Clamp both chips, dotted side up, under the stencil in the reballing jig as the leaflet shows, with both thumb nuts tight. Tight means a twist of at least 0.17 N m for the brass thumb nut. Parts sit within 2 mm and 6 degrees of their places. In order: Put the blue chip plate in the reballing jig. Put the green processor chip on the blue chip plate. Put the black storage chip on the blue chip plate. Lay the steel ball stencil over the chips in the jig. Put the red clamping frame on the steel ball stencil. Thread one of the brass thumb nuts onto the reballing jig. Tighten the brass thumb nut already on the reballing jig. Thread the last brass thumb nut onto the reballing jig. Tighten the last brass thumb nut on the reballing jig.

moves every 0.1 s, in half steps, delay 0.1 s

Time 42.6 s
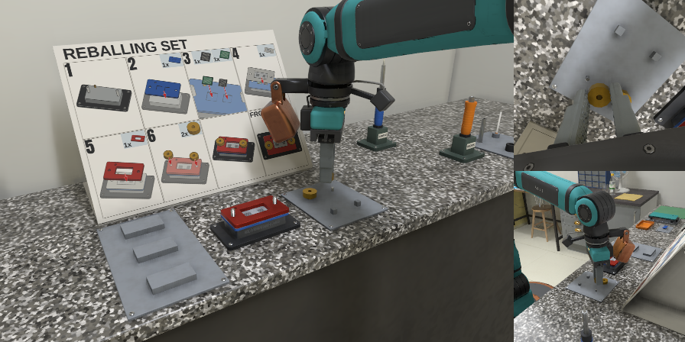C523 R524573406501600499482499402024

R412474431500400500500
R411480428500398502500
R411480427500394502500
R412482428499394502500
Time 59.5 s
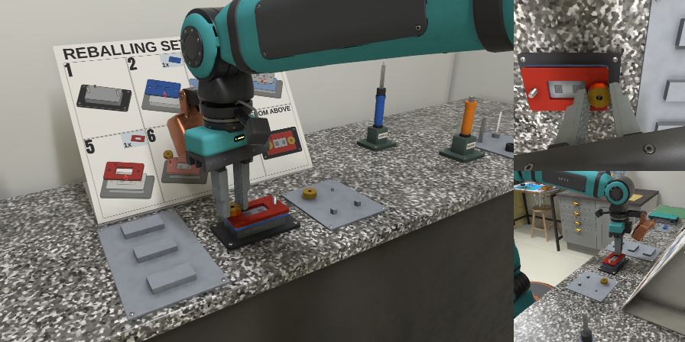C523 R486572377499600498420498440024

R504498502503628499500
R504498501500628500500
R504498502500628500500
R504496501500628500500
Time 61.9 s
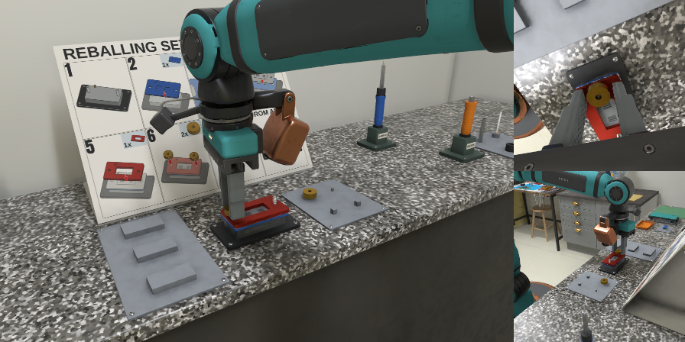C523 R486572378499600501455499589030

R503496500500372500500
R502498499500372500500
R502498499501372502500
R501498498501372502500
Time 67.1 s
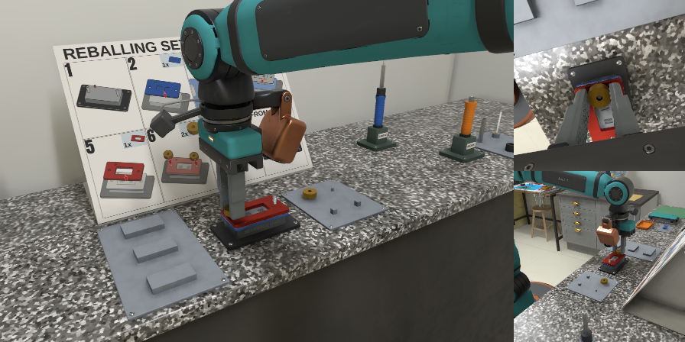C523 R486573377499600501461499592023

R504496499500628500500
R504496500500620500500
R504496499500584500500
hold
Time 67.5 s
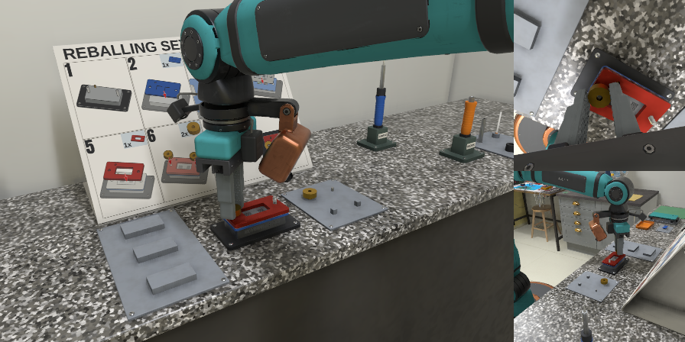C523 R486573377500600502539499592023

R504496500500510500500
hold
hold
R504496499500454500514
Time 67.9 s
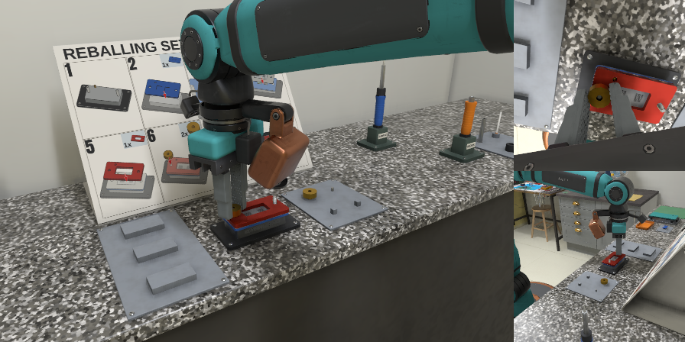C523 R486573377500600502555499584023

R504496499500410500508
R503496498500376500500
R501498497500372500500
R502498498500370500500
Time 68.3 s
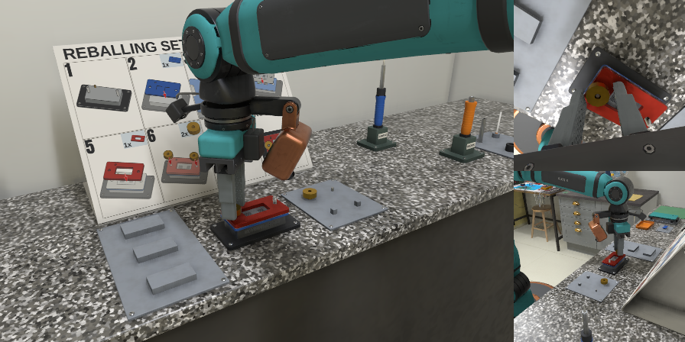C523 R486572378499600501514499599031

R502498498502372500500
R502498499502372501500
R501498498502372501500
R501498498500372500500
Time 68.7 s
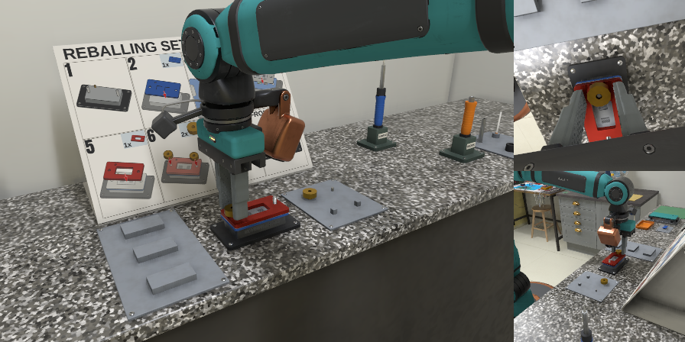C523 R486573377499600501438499578031

R502496499500372500500
R504496498500372500500
R502496499501372502500
R502498498500372502500
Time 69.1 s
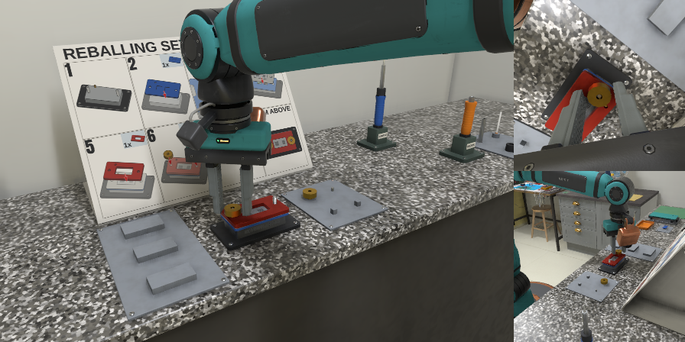C523 R486572377499600499400499509031

R502498498502372500500
R503496499502372501500
R503496499500372500500
R503498500500372500500
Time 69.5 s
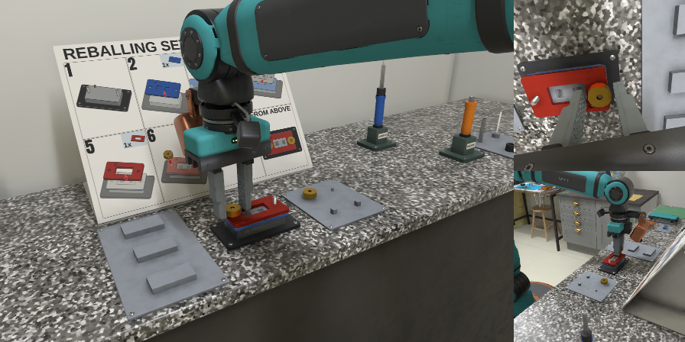C523 R486572377500600499425499434031

R502498499500372500500
R502498499500372500500
R502496500500372500500
R502498500500372500500
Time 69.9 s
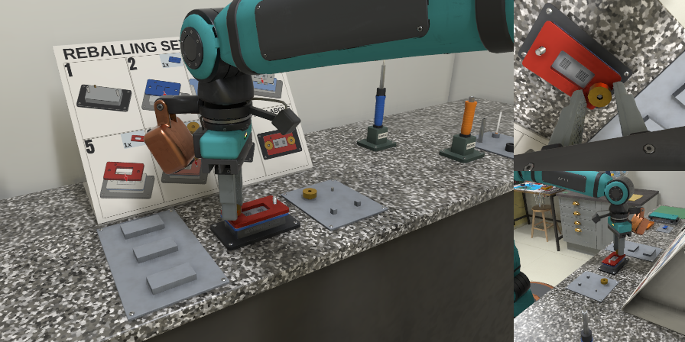C523 R486572377501600499496499400031

R502496498500374500500
R503498499500374500500
R503498499500372500500
R503500500500372500500
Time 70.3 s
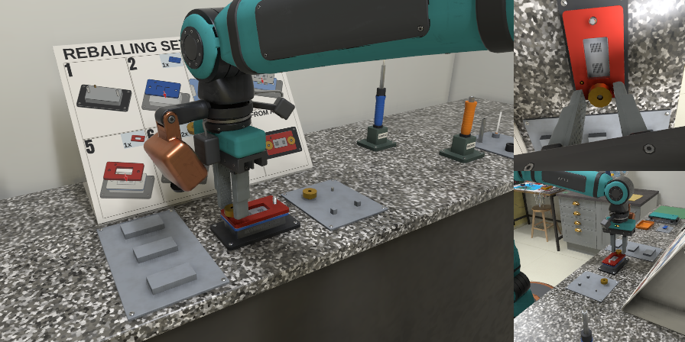C523 R486572378501600500576499435031

R503498498500372500500
R501498497500372500500
R502496498500380498500
R502498498500416498500
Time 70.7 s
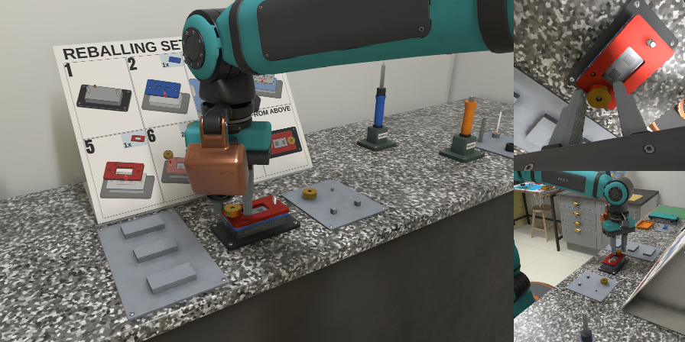C523 R486573378501600501600500500031

hold
hold
hold
R501496498500546500469
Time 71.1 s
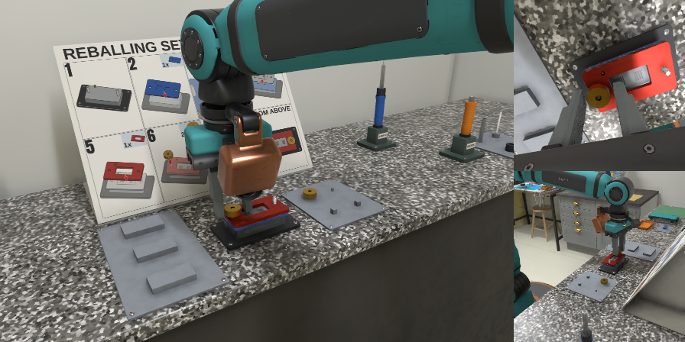C523 R486573377501600501593499536031

R502496501500592500500
R502498501500626500500
R502498500500632500500
R502498500500632502500
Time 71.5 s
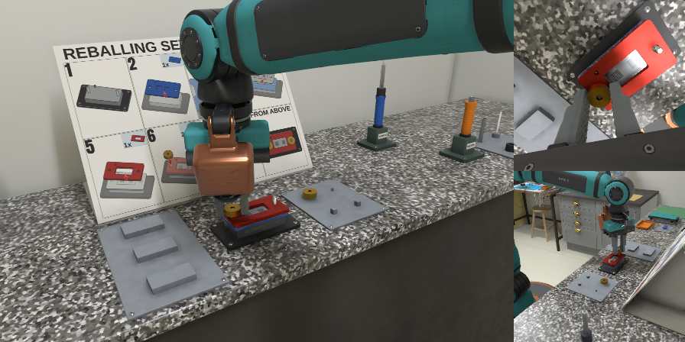C523 R486573377501600500600499492024

R502498499501632502500
R502498499500632500500
R503498500500632500500
R502498501500632500500
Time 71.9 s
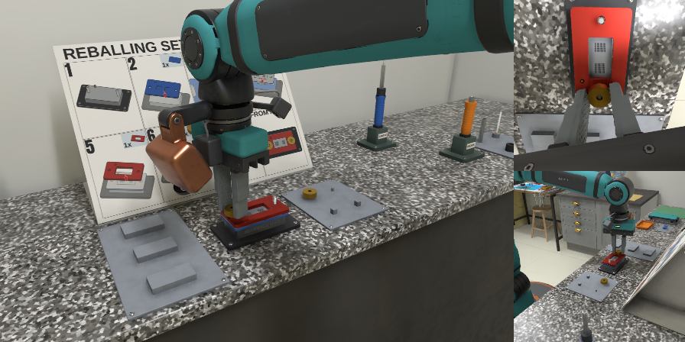C523 R486573377501600499562499421024

R502498501502632501500
R502498500502632500500
R502498502502632500500
R502498502502630500500
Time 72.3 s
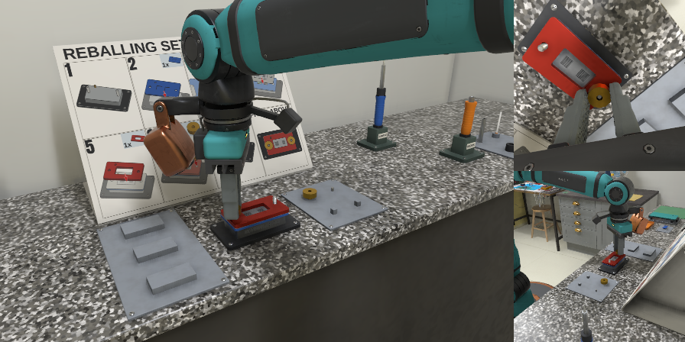C523 R486573377500600498483498401024

R503498501502630499500
R503498501502630499500
R501498501501632499500
R503496502501632498500
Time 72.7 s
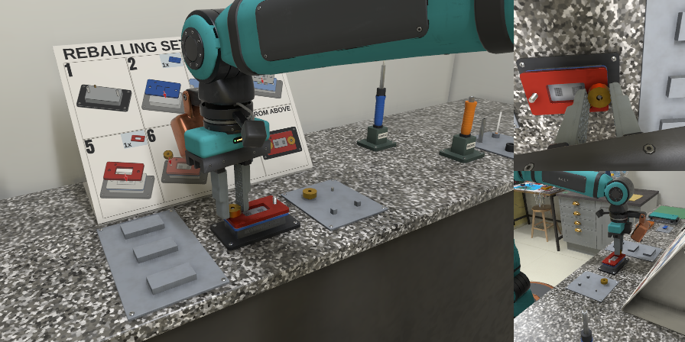C523 R486573377499600498411498454024

R504496501500632500500
R504496501502632500500
R504496500502632500500
R504498499500632498500
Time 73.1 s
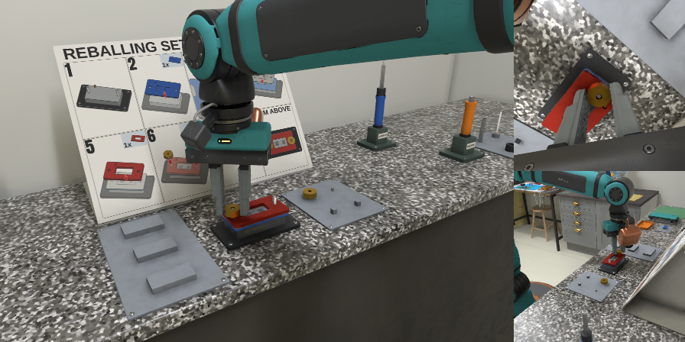C523 R486573378498600499403498524024

R502498499499632498500
R502498499499634498500
R500498497500626500500
R498498499500588500500
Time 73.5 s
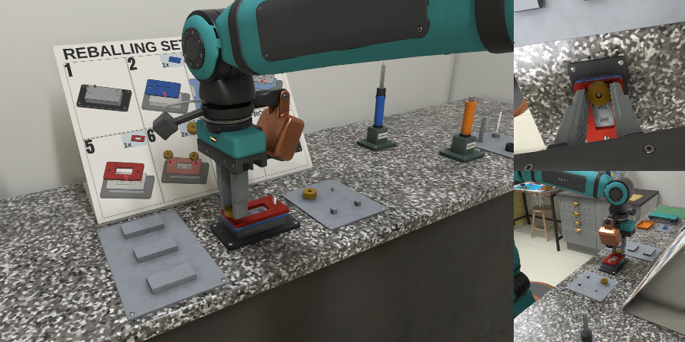C523 R487573377499600501462499592024

R500498500
hold
hold
R502498500502502502515
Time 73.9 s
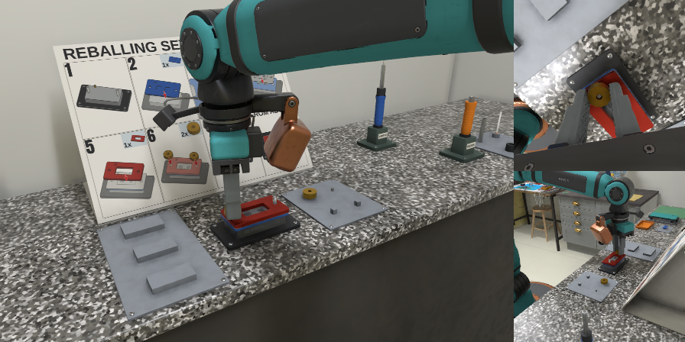C523 R486573377500600501488499599024

R502498500502502502509
hold
R502496498500500500500
R502494498
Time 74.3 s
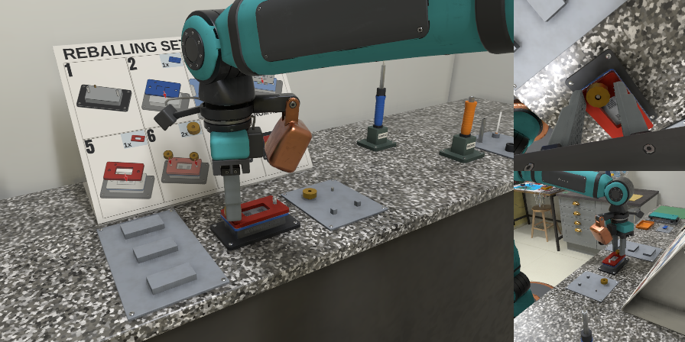C523 R486573378499600501489499599033

R502482498500496500500
R506470501500488500500
R521462512500464500500
R540466530500436500500
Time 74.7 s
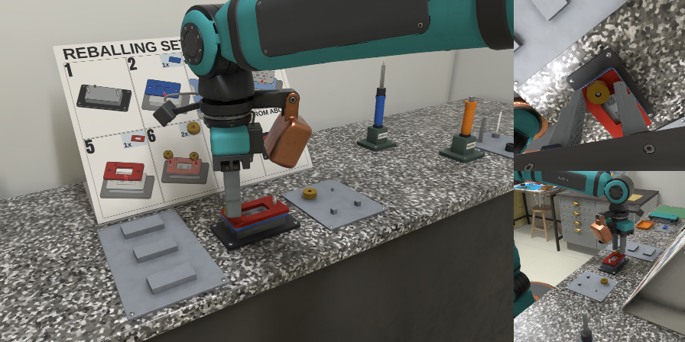C523 R486571378499600501487499599033

R562482549500412500500
R577500562500400500500
R582512569500394500500
R583516570502392501500
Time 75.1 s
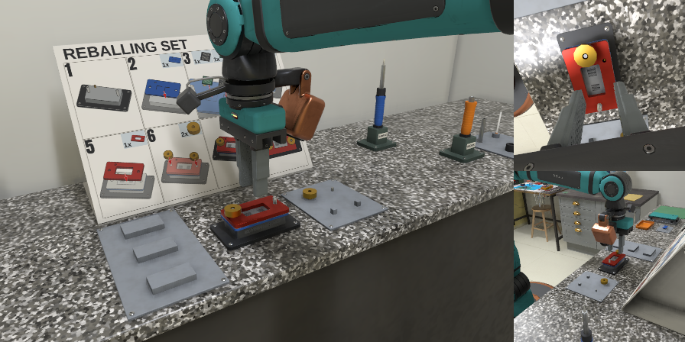C523 R496567385499600500442499582033

R578516566503392500500
R576516562503392500500
R567520552502392499500
R558524542502394499500
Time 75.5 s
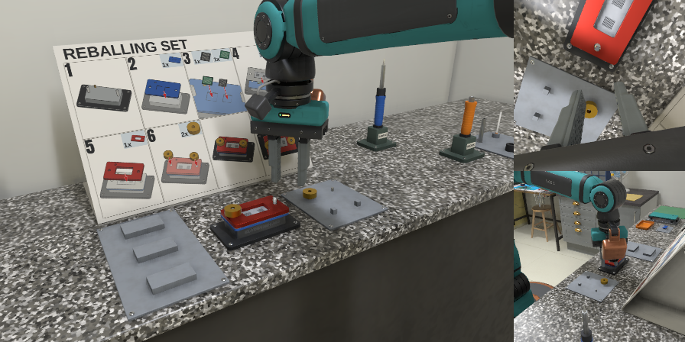C523 R510570398498600500404498527033

R539524526502402500500
R523522513502410500500
R509516504500438500500
R504508500500468500500
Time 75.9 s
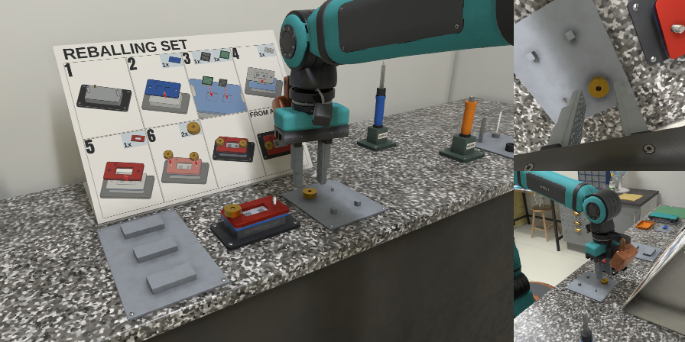C523 R518575404499600499406498465033

hold
hold
hold
hold
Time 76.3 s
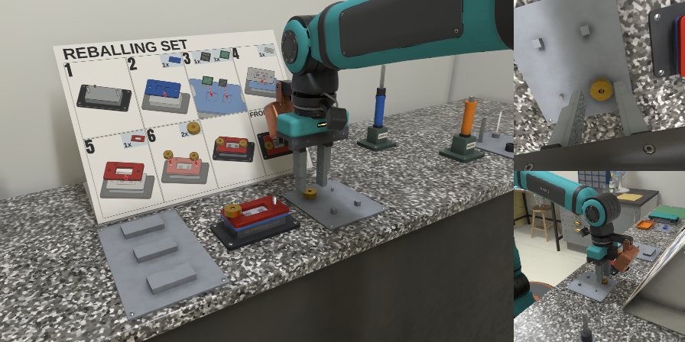C523 R518576404499600499412498452033

hold
hold
R499498497
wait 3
R500506500
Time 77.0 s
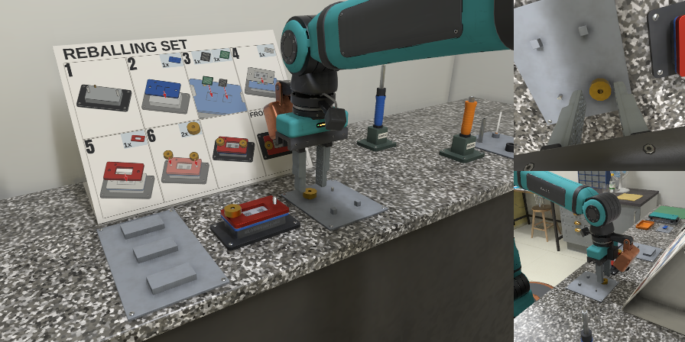C523 R518576404499600499412498453033

R500516500
R500518500
R501514498
hold
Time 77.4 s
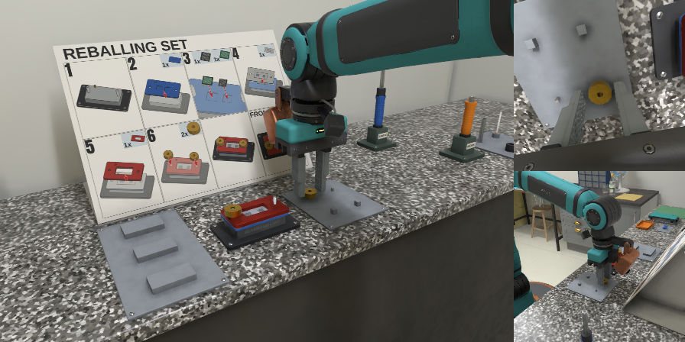C523 R517579404499600499412498453033

hold
hold
R501498498500500500467
hold
hold
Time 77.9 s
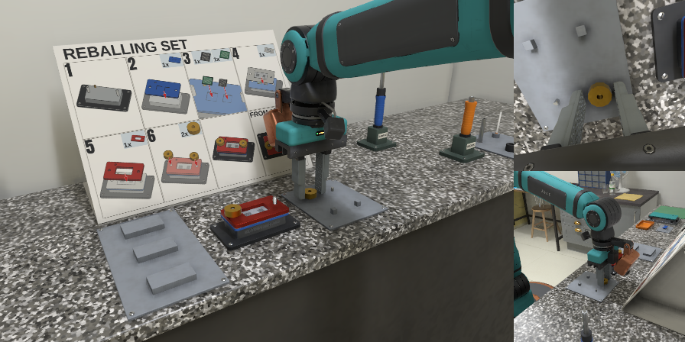C523 R517580404499600499412498453027

hold
R501496498500498500500
R501484498500490500500
R500470496500478500500
R491458488502450501500
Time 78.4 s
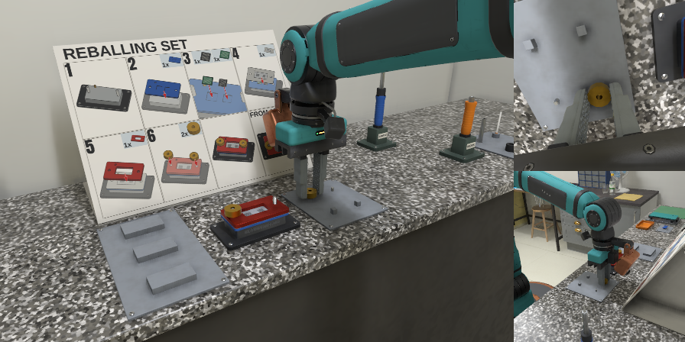C523 R517579404499600498413498451024

R480456479502424501500
R469458465500400500500
R464464454500390500500
R459472448500382500500
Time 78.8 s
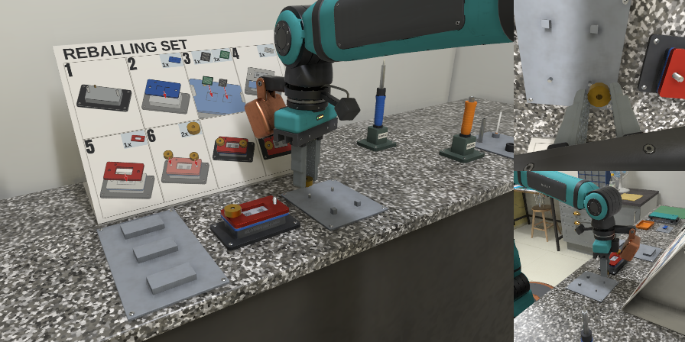C523 R514572401499600499440499420024

R459478449500380500500
R460482453500378500500
R462486457498378500500
R470492464498382500500
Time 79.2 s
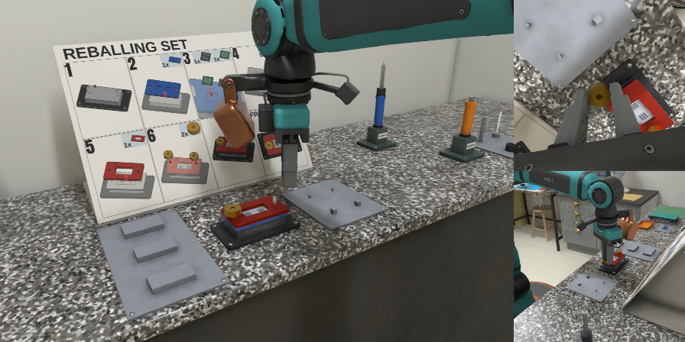C523 R507568392501600500511499401024

R477498472500386500500
R487504482500396500500
R493508489500408500500
R499506496500440500500
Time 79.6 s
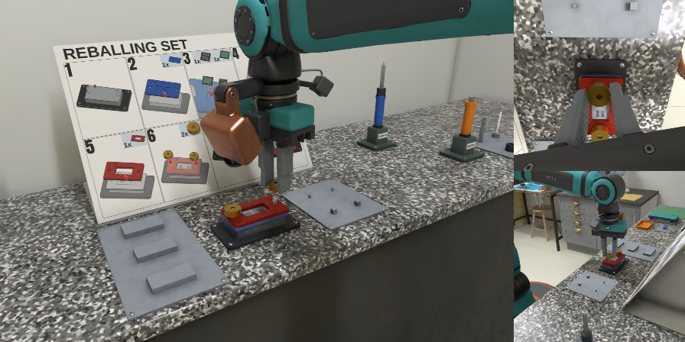C523 R502568387501600500574499433024

hold
hold
hold
R502498499
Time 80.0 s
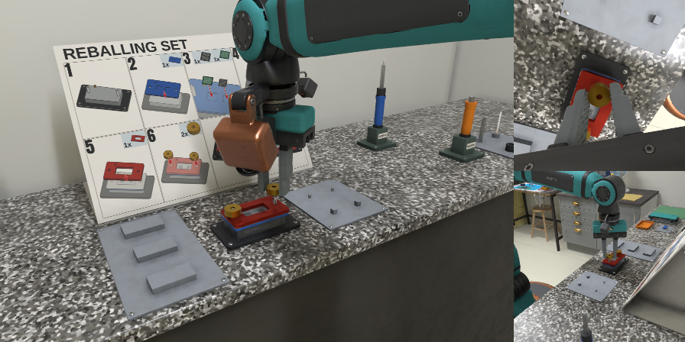C523 R502569386501600500589499455024

R504502498
R504508498
R503512496
R501512497
R501508497500506500500
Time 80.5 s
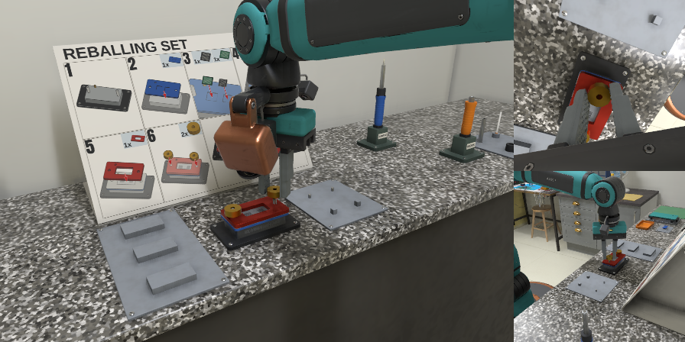C523 R502570386501600500589499455024

R502502499500544500500
R502498499500588500500
R502498499501620502500
R502498499501630502500
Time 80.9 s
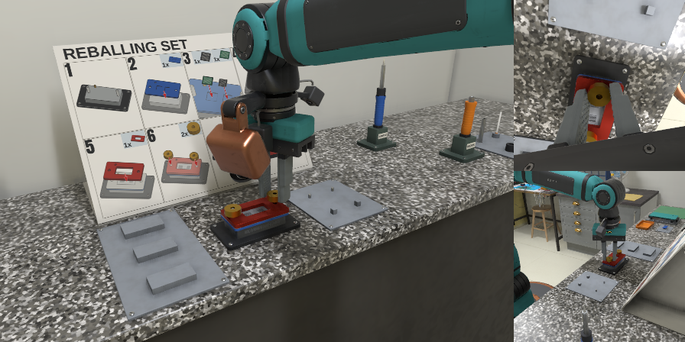C523 R502572386502600500576499435024

R501498498499630502500
R501498498499630502500
R500498498500630500500
R500498498500630500500
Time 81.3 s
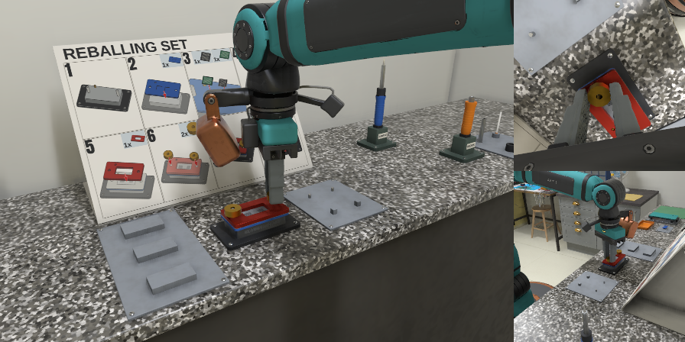C523 R502572386500600499504499400024

R500498498500630500500
R501498497501630502500
R501498497500632500500
R500498497500632500500
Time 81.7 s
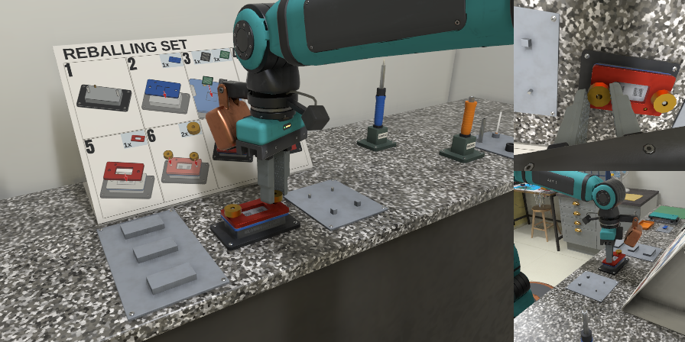C523 R502572386499600499430499429024

R499498497500630500500
R499498497500630500500
R500498498500630500500
R500498496500630500500
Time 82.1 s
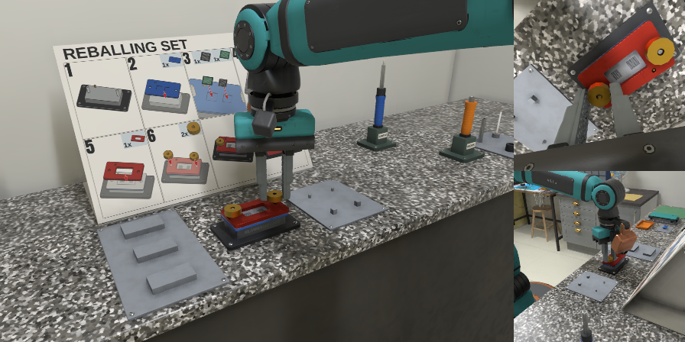C523 R502572386499600500400499503024

R499498496500630500500
R498498496498630501500
R499498496498630501500
R498498496499630502500
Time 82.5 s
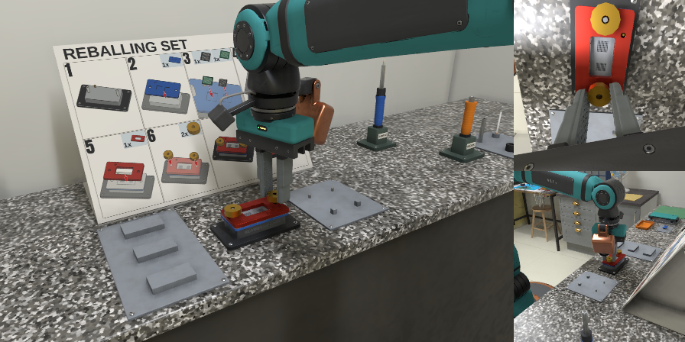C523 R502572386499600501434499575024

R497498496499632502500
R497498497499632502500
R498498496500632502500
R500496496500622500500
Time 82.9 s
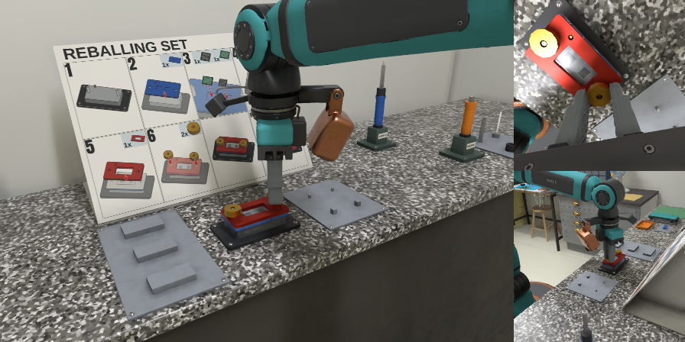C523 R502572386500600502511498599024

R499496496500584500500
R499496498498540501500
hold
hold
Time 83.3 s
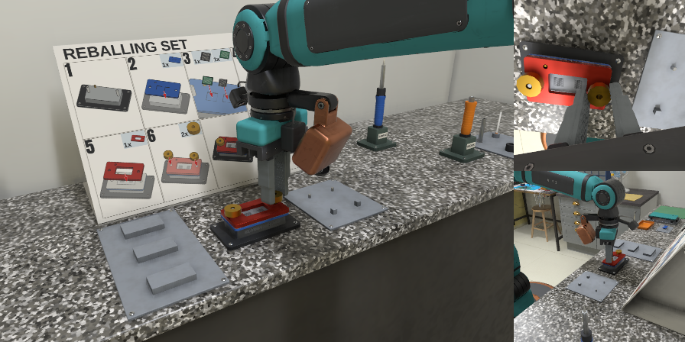C523 R502572386501600501564499577024

hold
R497498497500454500515
R499498496500408500507
R499498496500374500500
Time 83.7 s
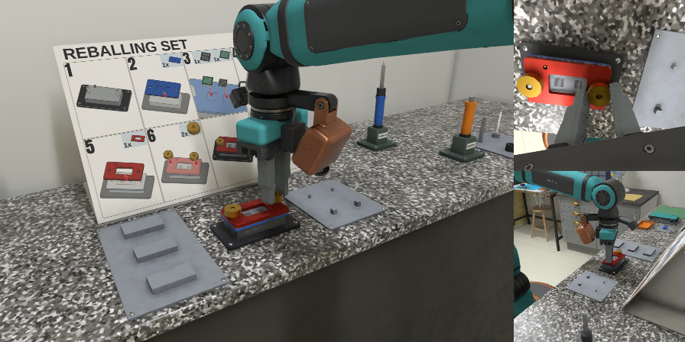C523 R502572386501600501560498580024

R501496497501368502500
R502496500500368502500
R502496498500368500500
R502498498500368500500
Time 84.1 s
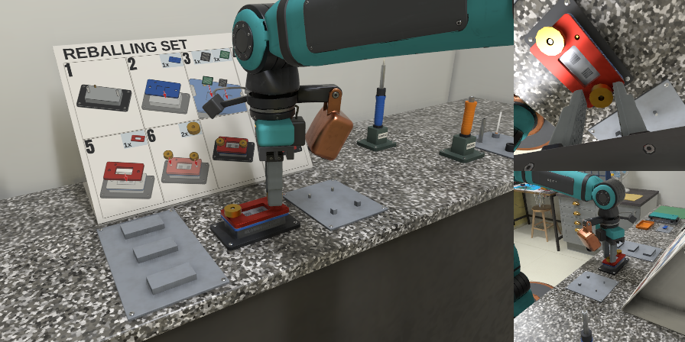C523 R501572386499600501483499599031

R501498498500368500500
R501498498500368500500
R501498499501368501500
R502498499501368502500
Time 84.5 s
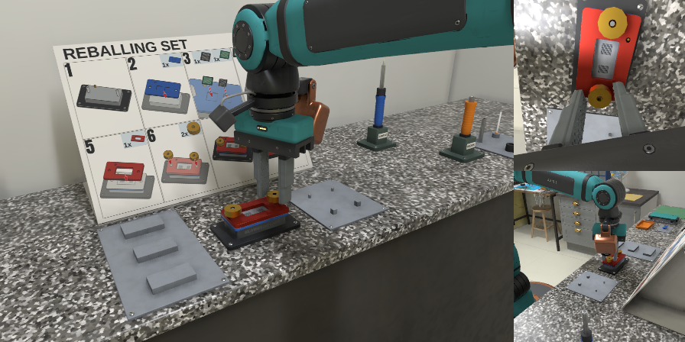C523 R501572386499600500416499554031

R504498499501368502500
R504498499500368500500
R502498500500368500500
R502498501502368501500
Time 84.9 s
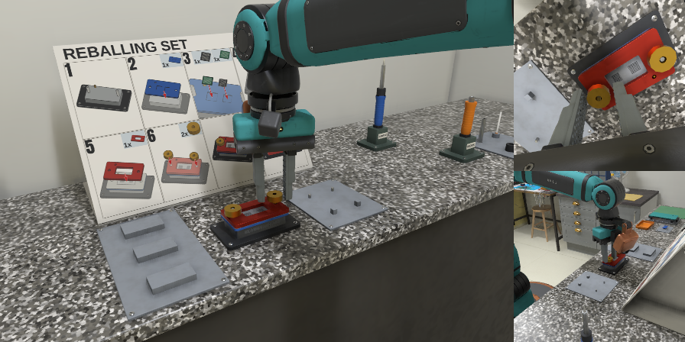C523 R502572386499600499403499474031

R503498499502368501500
R503498497500368500500
R502496499500368500500
R502498499500368500500
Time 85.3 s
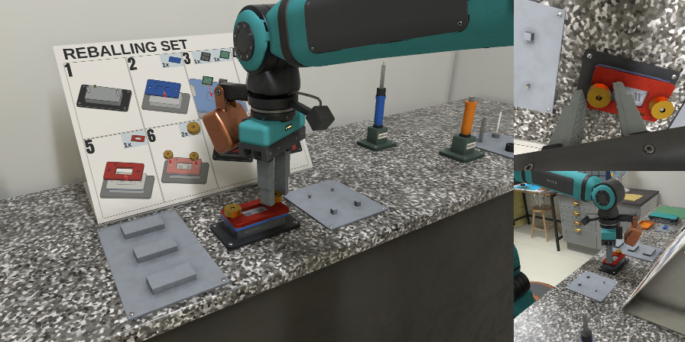C523 R502572386500600499454499411031

R502498499500368500500
R502498498500368500500
R502496498500368500500
R503496499500370500500
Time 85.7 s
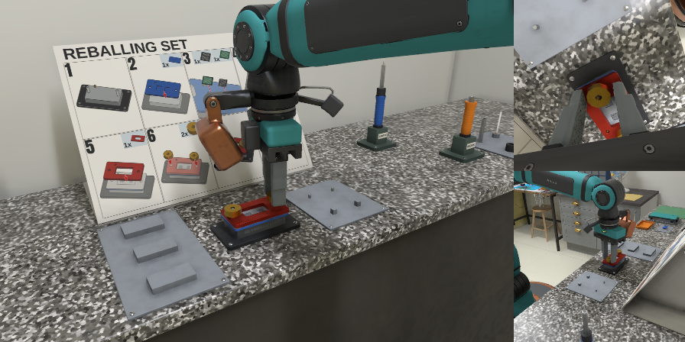C523 R502572386501600500535499406031

R501496498500368500500
R500498500500368500500
R502498499500376500500
R502498499500416500500
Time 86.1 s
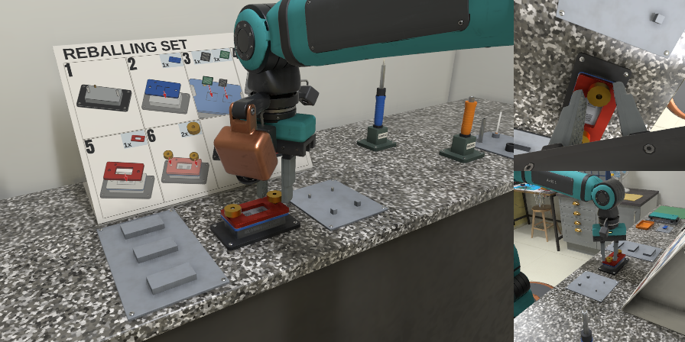C523 R502572386501600501593499463031

R502496498500458498500
hold
hold
hold
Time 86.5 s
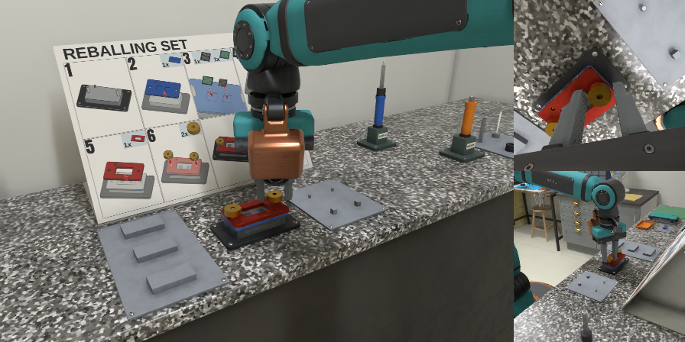C523 R502572386501600501600499501031

R502498498500548502469
R502498498500594502500
R502498498500628500500
R501498498500632500500
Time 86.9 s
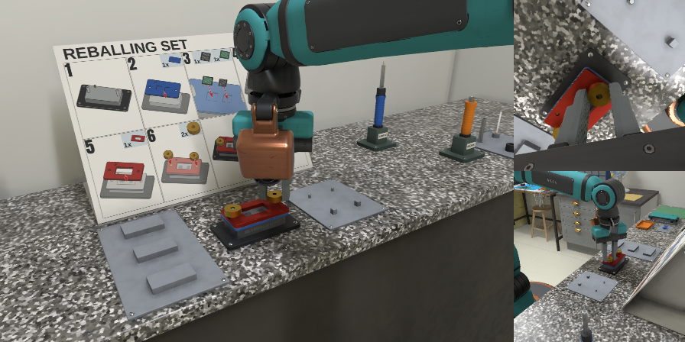C523 R502572386501600500597499476023

R501498497500632500500
R500500497501632502500
R501500498500632500500
R501498498500632500500
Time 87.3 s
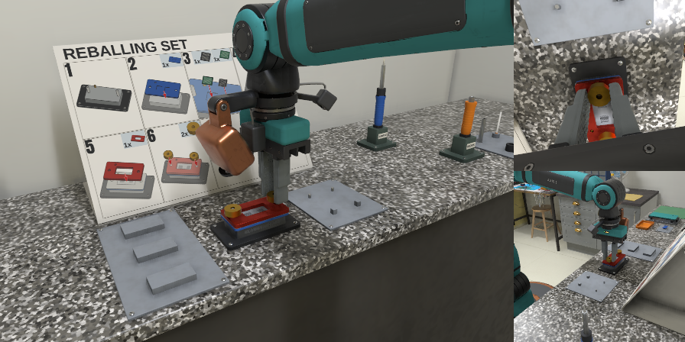C523 R502572386501600499547499412023

R501498498499632502500
R502498498500632502500
R502498498500632502500
R501498497500632500500
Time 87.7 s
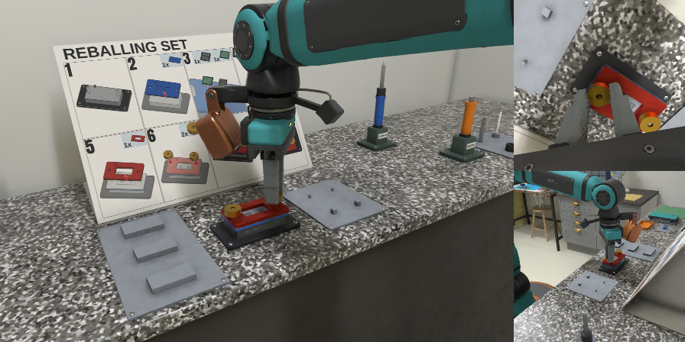C523 R502572386500600499467499406023

R501498497500632500500
R502498496500632500500
R502498497500632500500
R502498496500632500500
